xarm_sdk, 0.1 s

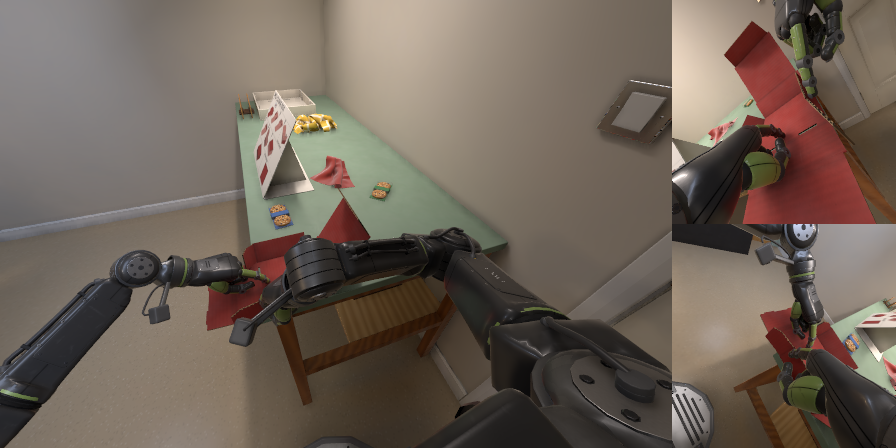R 340 -45 920, -16 -8 -98, 90 41 -18, 0, tips 33 78 95, 24 124 114, 5 41 64, -10 37 59, -22 37 54. L 507 41 855, 6 -23 -97, -10 97 -23, 0, tips 32 -78 94, 29 -110 121, 5 -40 64, -9 -37 58, -22 -37 55. Base. Camera 99 -34 1373, 69 -30 -66, -40 -92 0
right.set_servo_cartesian([340.2, -45.1, 920.5, -169.5, 0.1, 114.4])
right.set_gripper_position(0)
right.move_thumb(32.5, 77.8, 94.8)
right.move_index(24.2, 124.5, 114.5)
right.move_middle(5.5, 40.5, 63.7)
right.move_ring(-9.6, 37.3, 59.0)
right.move_little(-21.8, 37.2, 54.1)
left.set_servo_cartesian([507.0, 41.4, 855.3, -166.4, 2.0, -173.5])
left.set_gripper_position(0)
left.move_thumb(32.3, -77.9, 94.1)
left.move_index(29.2, -110.0, 121.0)
left.move_middle(5.3, -40.4, 63.8)
left.move_ring(-9.5, -37.3, 58.4)
left.move_little(-21.9, -37.1, 55.0)
base.move(0.0, 0.0, 0.0)

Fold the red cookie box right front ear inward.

right.set_servo_cartesian([326.2, -10.4, 917.7, -167.4, 0.1, 109.9])
right.move_thumb(33.4, 77.5, 95.6)
right.move_index(28.2, 111.5, 120.5)
right.move_middle(5.5, 40.6, 63.6)
right.move_ring(-9.7, 37.0, 59.5)
right.move_little(-21.7, 37.2, 54.0)
left.set_servo_cartesian([504.9, 42.5, 848.5, -167.8, 1.9, -174.0])
left.move_thumb(32.2, -77.9, 94.0)
left.move_index(30.9, -103.0, 123.9)
left.move_middle(5.3, -40.4, 63.7)
left.move_ring(-9.4, -36.9, 59.1)
left.move_little(-21.4, -37.2, 55.8)
base.move(-0.2, 0.0, 0.0)
